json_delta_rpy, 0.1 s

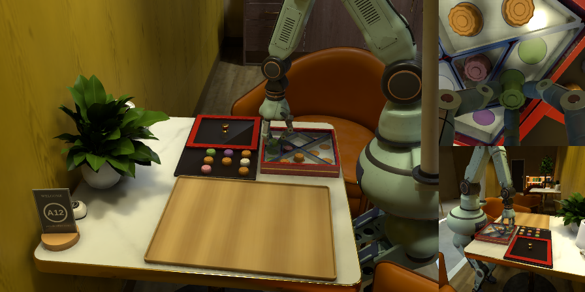R 320 -40 808, 0 0 -100, 98 18 0, 25, tips 0 -21 147, 18 11 147, -17 10 146. Base. Camera 93 1235 1538, 26 -82 -50, -96 -29 -2

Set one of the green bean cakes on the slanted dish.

{"arm": {"grip": 0.08}}
